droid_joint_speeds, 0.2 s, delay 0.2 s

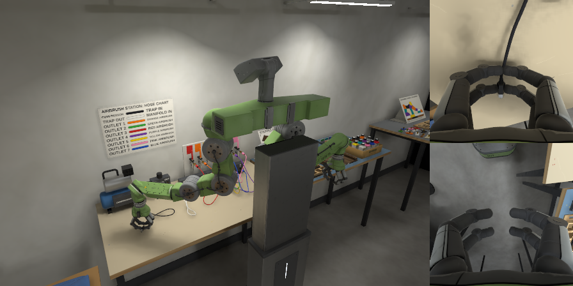R joints 102 -41 86 73 108 161 11, 17 -511 195, 0 0 -100, 100 -8 0, 25, tips 18 -21 131, 18 21 130, -18 21 131, -18 -21 131. L joints 44 -9 65 31 34 -106 49, 394 503 26, 0 0 -100, -49 -87 0, 0, tips 18 8 130, 18 -5 130, -18 -12 129, -18 12 129. Torso joints 832. Base. Camera -776 668 982, 81 -43 -39, -48 -88 -3

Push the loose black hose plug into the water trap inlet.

[0.00, 0.00, 0.00, 0.00, 0.00, 0.00, 0.00, 0.80, 0.000, 0.000, 0.000, 0.000, 0.000, 0.000, 0.000, 0.000, 0.000, 0.000, 0.000, 0.000, -0.02, -0.04, 0.06, 0.04, 0.04, -0.09, -0.20, 1.00, 0.000, 0.000, 0.000, 0.000, 0.000, 0.000, 0.000, 0.000, 0.000, 0.000, 0.000, 0.000, 0.000, 0.000, 0.000, 0.00]
